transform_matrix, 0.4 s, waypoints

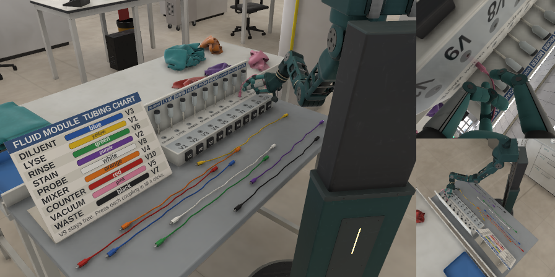R 632 146 976, 30 87 -38, 5 39 92, 27, tips 0 30 107, 15 9 153, -15 9 152. Base. Camera -768 463 1625, 84 -8 -54, -10 -99 0
matrix: -0.952 0.051 0.303 0.632 0.299 0.386 0.873 0.146 -0.073 0.921 -0.382 0.976; gripper: 0.027; thumb: 0.000 0.030 0.107; index: 0.015 0.009 0.153; middle: -0.015 0.009 0.152
base: 0.000 0.000 0.000

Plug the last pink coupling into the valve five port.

matrix: -0.957 0.028 0.289 0.628 0.272 0.434 0.859 0.094 -0.102 0.900 -0.423 1.051; thumb: 0.000 0.030 0.106
base: 0.000 0.000 -0.001
